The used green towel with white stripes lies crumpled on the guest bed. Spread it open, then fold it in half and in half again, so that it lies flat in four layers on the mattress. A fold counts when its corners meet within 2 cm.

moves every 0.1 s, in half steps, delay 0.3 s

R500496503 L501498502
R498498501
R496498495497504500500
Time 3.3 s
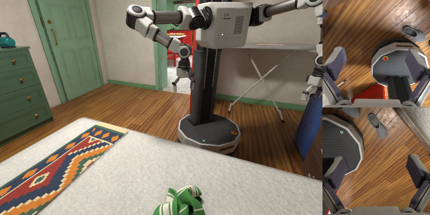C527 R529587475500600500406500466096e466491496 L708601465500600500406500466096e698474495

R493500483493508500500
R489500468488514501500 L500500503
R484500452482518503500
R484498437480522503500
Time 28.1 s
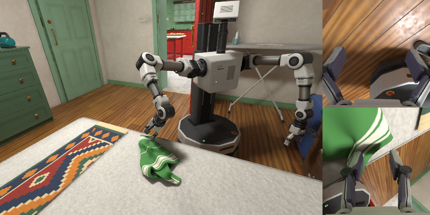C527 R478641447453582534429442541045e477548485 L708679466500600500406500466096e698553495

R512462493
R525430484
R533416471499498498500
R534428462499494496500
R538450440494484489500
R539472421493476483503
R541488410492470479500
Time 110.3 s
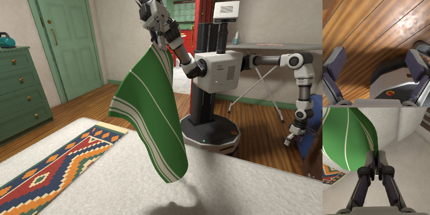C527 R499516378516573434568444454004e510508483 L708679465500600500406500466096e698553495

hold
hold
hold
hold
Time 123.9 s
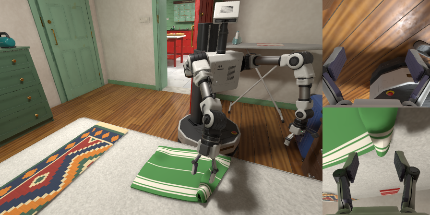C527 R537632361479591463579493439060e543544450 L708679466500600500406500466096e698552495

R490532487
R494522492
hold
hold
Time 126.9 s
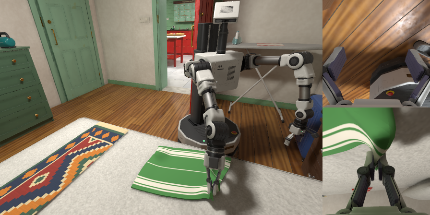C527 R545640352489587452593493465004e547553447 L708680466500600500406500466096e698552495

hold
R501496504
hold
hold
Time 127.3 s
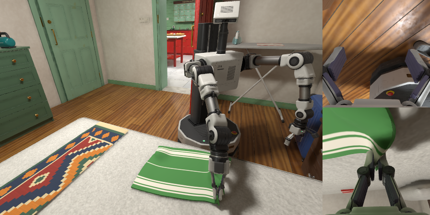C527 R549644350492586450596493473004e549557446 L708680465500600500406500466096e698552495

R512494499500498500525
R522490496500498500540
R530484493500500500540
R528480494498500501530
R519482496
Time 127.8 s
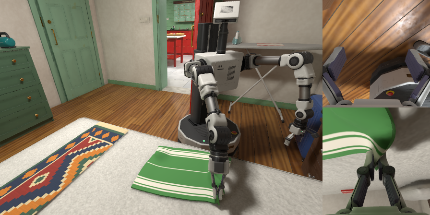C527 R549644350493586450596492473010e549557446 L708679466500600500406500466096e698552495

R508490501
hold
hold
hold
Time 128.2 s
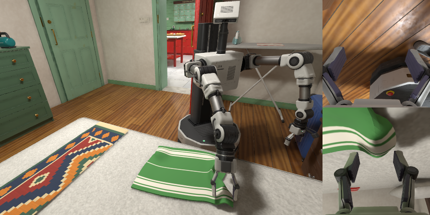C527 R554641348492586449596493473058e552557446 L708680465500600500406500466096e698552495

R500464513
R496436528502502499500
R480428547506510495500
R460452564515518494500
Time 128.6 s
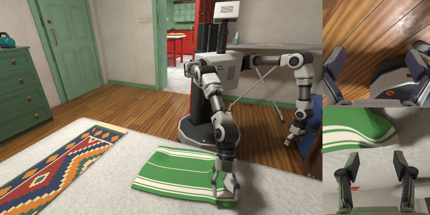C527 R555641349492586449596493473058e553557446 L708680465500600500406500466096e698552495

R443472577521526492500
R436484585523530491500
R431488591523532491500
R431490591524532489500
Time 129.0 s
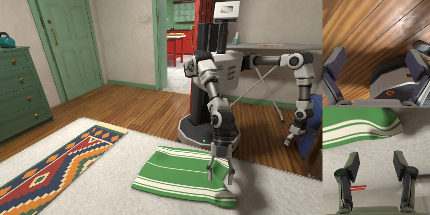C527 R550630358492589454594491466058e548543450 L708680466500600500406500466096e698552495

R429488592526532491500
R431488591526532491500
R432488590526532491500
R431490591526532491500
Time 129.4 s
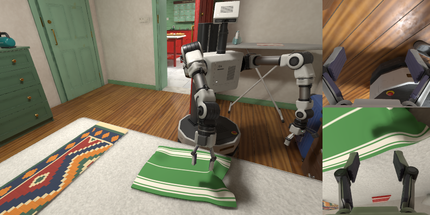C527 R536628374490595470584491446058e535532455 L708680466500600500406500466096e698552495

R431494591524528489500
R429500589522524489500
R427512586518514484500
R426522585513506480500
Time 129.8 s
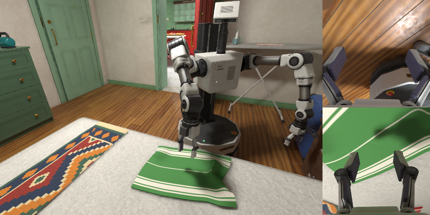C527 R523626391492599487570496429058e519527462 L708680465500600500406500466096e698553495

R424528586512502479500
R425528587510502480500
R425528587510500480500
R431528581510500480500
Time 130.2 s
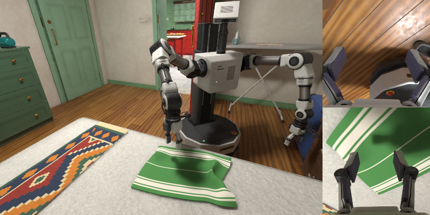C527 R509629407503600497564495423058e498531473 L708680465500600500406500466096e698553495

R456522555508500487500
hold
R497498510
hold
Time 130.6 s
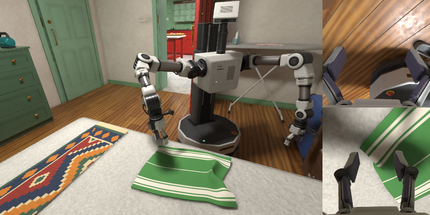C527 R495634422518598502563490423058e472550492 L708679466500600500406500466096e698553495

R499498506
hold
R499500506503500500500
R501516504508500504500
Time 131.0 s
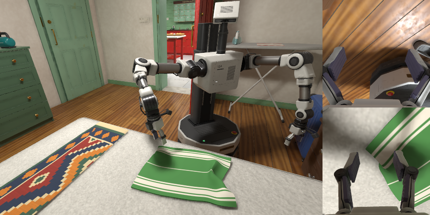C527 R494635424518598503563491423058e468557495 L709680466500600500406500466096e698553495

R502536503510500507500
R503550500500500507500
R503552498487500502500
R503546500484500499500
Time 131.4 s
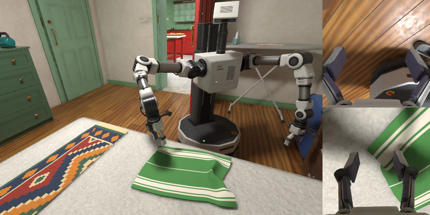C527 R494638424517598507563495422058e470554493 L708679466500600500406500466096e698553495

R501538502
R502522503
R501512502497500500500
hold
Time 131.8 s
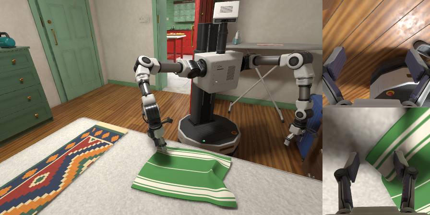C527 R494648423515599502563492423058e472554489 L708679466500600500406500466096e698553495

hold
hold
R506508495498500497479
R512504489498500497460
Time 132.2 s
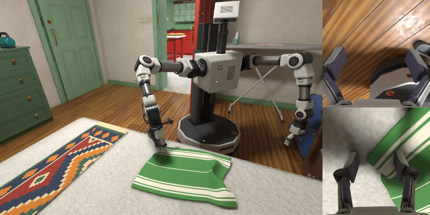C527 R494648423514599501563492423059e473553488 L708679466500600500406500466096e698553495

R517504483
R519506481498498497460
R517508485500500497490
R516508488502500499494
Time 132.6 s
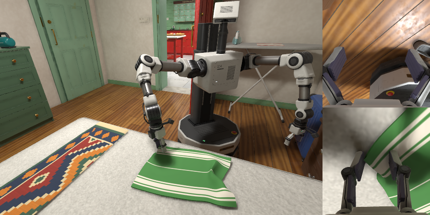C527 R496648422514599501563492422029e475552486 L708679466500600500406500466096e698553495

R512506493502500499495
R508506497499500498495
hold
hold
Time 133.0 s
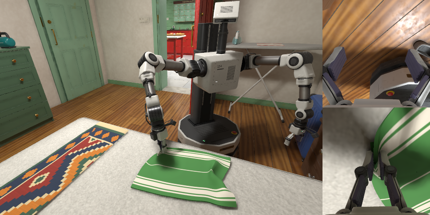C527 R498648418514599501563492423006e480548481 L708679466500600500406500466096e698553495

hold
hold
R495484516508500504500
R487462532514502509500
R480450544520502513500
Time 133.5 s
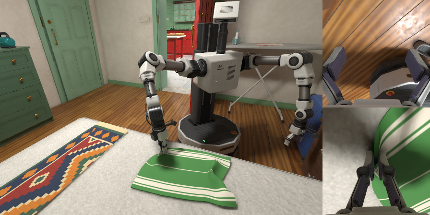C527 R499648418515599500563491423006e481547480 L708679466500600500406500466096e698553495

R476452552523504511490
R471470559529504506500
R468486564531506502500
R466498565533506501500
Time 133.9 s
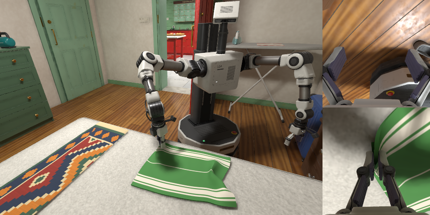C527 R496641423509599509562501422006e478547484 L708679465500600500406500466096e698553495

R465504563532506499500
R466510558530506497500
R468514554526506495500
R470516550525508494500
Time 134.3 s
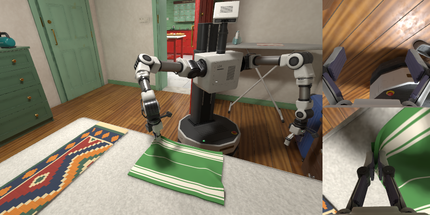C527 R490640434509596527559517421005e473551489 L708679465500600500406500466096e698553495

R472516546524508495500
R481510531
R492502516
hold
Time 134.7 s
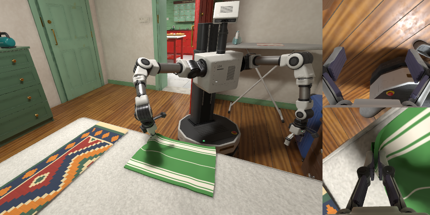C527 R483643444514589542556528422005e471556490 L708679466500600500406500466096e698553495

hold
hold
hold
R500498517
R503500528502500499535
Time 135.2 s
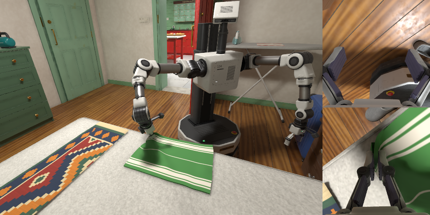C527 R482644446515587546555531423005e471558490 L708679466500600500406500466096e698553495

R499500533
R496498525
hold
R500498510501500502500
R502496509
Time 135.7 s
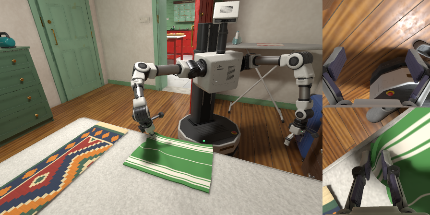C527 R482644449516587546555531423028e466565496 L708679466500600500406500466096e698553495

hold
hold
hold
hold
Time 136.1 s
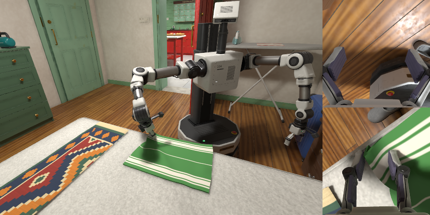C527 R481644451515587547555532423040e464571499 L708680466500600500406500466096e698553495

hold
R496474511510500510500
R495454514521500522500
R500440513529502529500
R506444508527504527500
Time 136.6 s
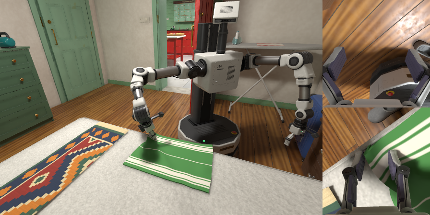C527 R481644451515587547555532423040e464572499 L708679466500600500406500466096e698553495

R514452502522510523500
R526460498515514521504
R538472491506522515500
R547482486500526513500
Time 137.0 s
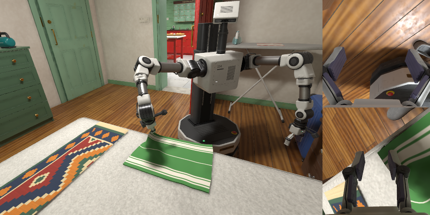C527 R481634452501579562546554430040e473554489 L708680465500600500406500466096e698553495

R549490482496526515500
R550492480495524521504
R552494479491524524500
R552494479483524525500
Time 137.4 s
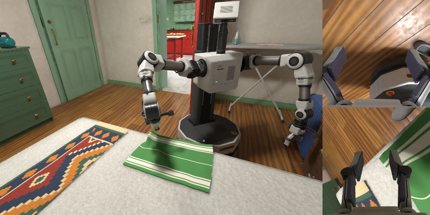C527 R489630450502576565529562427044e480546482 L708679466500600500406500466096e698553495

R551496478476522525500
R549494479473520525504
R549496479475520523500
R551494478475522523500
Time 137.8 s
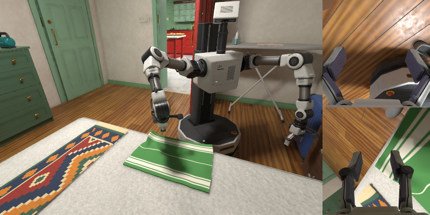C527 R499629446498581559507559420048e487540477 L708680465500600500406500466096e698553495

R551494478475522523500
R551494478473522525504
R551496478473522525500
R551496478475522523500
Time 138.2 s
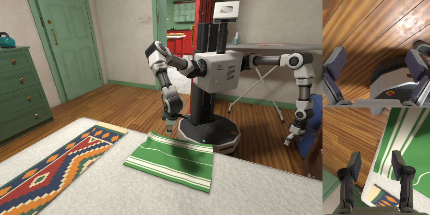C527 R509629441491588546486544412052e492533476 L708679466500600500406500466096e698553495

R551496478474522522500
R553498478473522520500
R556502481473526515500
R559504482475530506503
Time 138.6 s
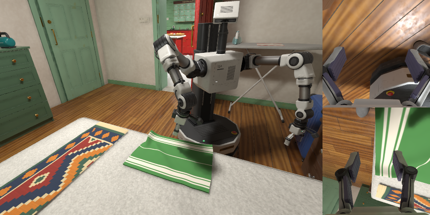C527 R519628437481592533467526409056e503526472 L708680465500600500406500466096e698553495

R556506481474534499500
R557506483475534496500
R558508484475534493500
R560508483475534493500
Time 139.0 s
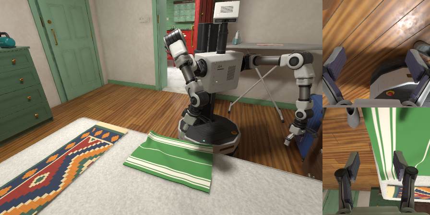C527 R529629433477595521449507414059e516520469 L708680465500600500406500466096e698553495

R561510482477536492500
R563510481481536491500
R565510480486536491500
R567510480487538490500
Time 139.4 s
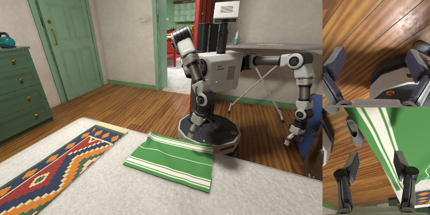C527 R541631429483598510431496428059e525517468 L708679466500600500406500466096e698553495

R566510481486538488500
R560510483483534487500
R537504490488522491500
R515500497494510495500
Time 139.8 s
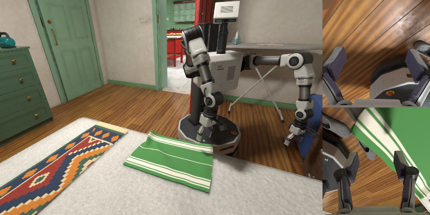C527 R554634425490599505415493448059e537516465 L708680465500600500406500466096e698553495

hold
hold
R501498502
R501510502
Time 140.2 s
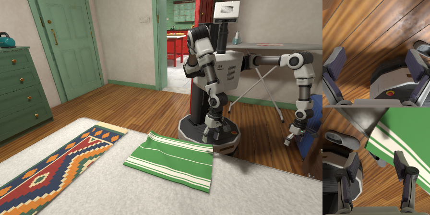C527 R560635424494600499408494460059e543516464 L708680466500600500406500466096e698552495

R501530504500498497500
R501546504
R501552504502496496500
R501550504
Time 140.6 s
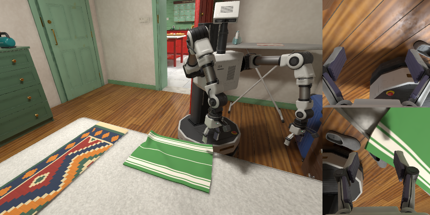C527 R560637424495600499409495460059e543516464 L708679466500600500406500466096e698552495

R500544503
R501530502
R501514502
R500508503499500498500
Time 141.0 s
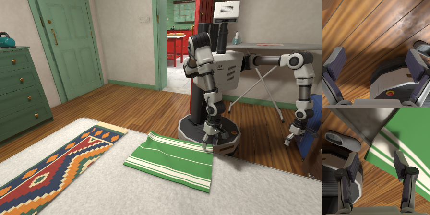C527 R560647424497600501409497458059e544523459 L708680465500600500406500466096e698552495

hold
R500506503
R500506503502500499478
R493502500
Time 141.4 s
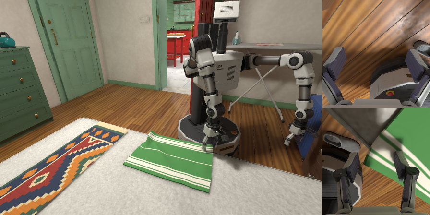C527 R560649424496600499409496458060e545525458 L708679466500600500406500466096e698553495

R484500495500500497460
R477504492
R476504495503500498490
R475502493502500499490
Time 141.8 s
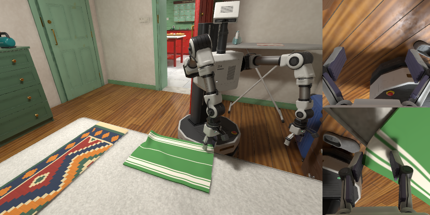C527 R560648423496600499409496458033e545525458 L709680466500600500406500466096e698553495

R478502494502500499493
R485502496500500500495
hold
hold
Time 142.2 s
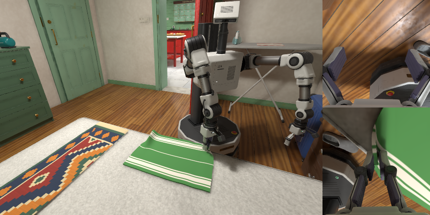C527 R555648422497600500409497458007e539526458 L709680466500600500406500466096e698553495

hold
R493468490500486500500
R488434477502472499500
R486406468500464497500
R490404470500464497500
